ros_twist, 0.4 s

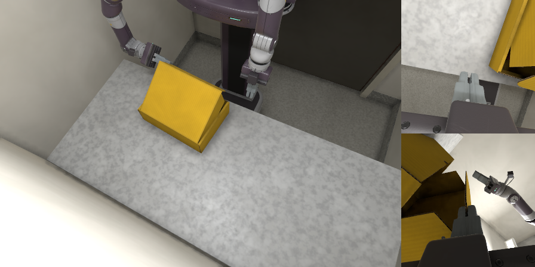R 333 -151 169, 10 99 0, -82 9 56, 2. L 356 227 211, 26 -1 -97, 1 -100 1, 4. Base. Camera 884 362 1047, -33 -25 -91, -45 89 -8

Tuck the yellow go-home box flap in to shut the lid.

right_twist: {linear: {x: -0.002, y: -0.001, z: -0.023}, angular: {x: -0.04, y: -0.24, z: 0.00}}
right_gripper: {position: 0.003}
left_twist: {linear: {x: 0.000, y: -0.082, z: 0.051}, angular: {x: 0.08, y: 0.17, z: -0.29}}
left_gripper: {position: 0.001}
cmd_vel: {linear: {x: 0.000, y: 0.000}, angular: {z: 0.000}}
